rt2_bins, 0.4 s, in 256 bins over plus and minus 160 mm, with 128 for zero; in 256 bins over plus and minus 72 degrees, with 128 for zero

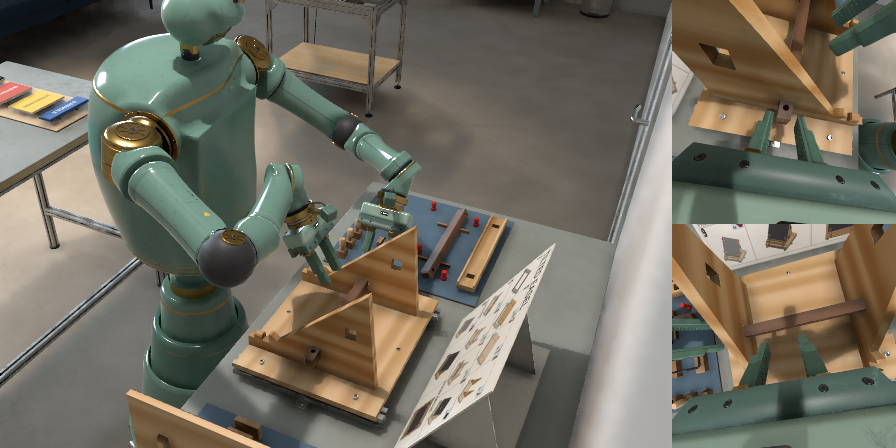R 398 -125 149, 50 -6 -87, -12 -99 0, 40. L 457 -6 105, -7 -64 -77, -99 11 0, 31. Base. Camera 753 -1193 1037, -25 79 -56, 95 32 2

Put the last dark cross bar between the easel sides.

0 129 128 134 128 128 128 163 134 155 143 129 125 128 175 128 128 128
